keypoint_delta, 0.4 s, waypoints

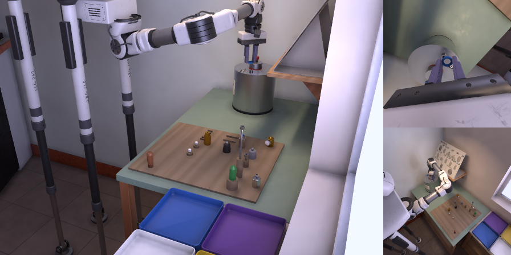R 251 490 1595, -1 100 0, -95 -1 -30, 24. Base. Camera 741, 0 46 89, 100 0 0

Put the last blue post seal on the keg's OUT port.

R509506508489500496513500504 B500500500
